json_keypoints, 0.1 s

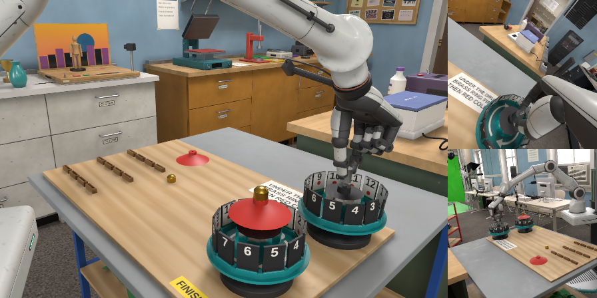R 810 78 171, -2 0 -100, 91 42 -2, 8, tips 21 46 176, 22 86 177, 10 64 89, -15 60 80, -31 59 72. Base. Camera 335 -515 465, 29 89 -34, 95 -31 2
{"arm": {"points": [812.2, 78.2, 290.7, 796.9, 72.7, 171.0, 822.2, 84.2, 170.5], "thumb": [21.4, 45.6, 176.2], "index": [22.1, 86.0, 177.4], "middle": [9.6, 63.6, 88.9], "ring": [-14.7, 60.4, 79.9], "little": [-31.2, 59.5, 72.1]}, "base": [0.0, 0.0, 0.000]}

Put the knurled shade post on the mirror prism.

{"arm": {"points": [811.8, 78.7, 287.7, 800.1, 74.8, 167.9, 818.3, 83.1, 167.6], "thumb": [22.3, 54.2, 174.3], "index": [23.3, 77.5, 174.8], "middle": [9.5, 63.3, 89.1], "ring": [-15.0, 60.9, 79.8], "little": [-30.5, 59.5, 71.9]}, "base": [-0.2, 0.1, 0.000]}
